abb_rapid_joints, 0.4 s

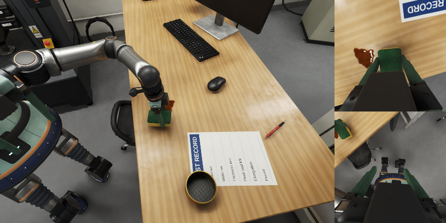R joints 124 -5 -73 66 -62 114 -98, 340 67 307, 0 0 -100, 0 -100 0, 80. L joints 72 65 -63 96 76 -95 52, 477 389 37, 15 6 -99, 41 -91 1, 61. Torso joints 277. Camera 695 54 647, -29 49 -82, 87 49 -1
T_ROB_R: MoveAbsJ [124.0,-5.3,-73.1,65.7,-62.0,113.7,-97.8], vmax, fine, tool0;
T_ROB_R: g_MoveTo 80.0;
T_ROB_L: MoveAbsJ [72.2,64.8,-63.2,95.7,76.2,-95.1,51.8], vmax, fine, tool0;
T_ROB_L: g_MoveTo 60.5;
Set_torso [276.8];

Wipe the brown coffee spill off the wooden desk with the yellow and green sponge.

T_ROB_R: MoveAbsJ [124.0,-5.3,-73.1,65.6,-62.1,113.7,-97.9], vmax, fine, tool0;
T_ROB_L: MoveAbsJ [70.3,65.8,-63.5,95.6,75.6,-93.1,52.9], vmax, fine, tool0;
T_ROB_L: g_MoveTo 40.9;
